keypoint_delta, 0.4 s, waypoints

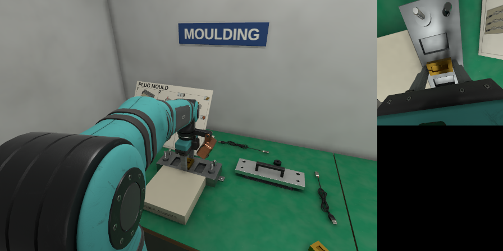R -19 530 660, 0 100 0, 40 -1 91, 58. Base. Camera 1382, -2 48 88, 100 3 0

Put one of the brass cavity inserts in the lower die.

R501499500493500487505501513 B500500500
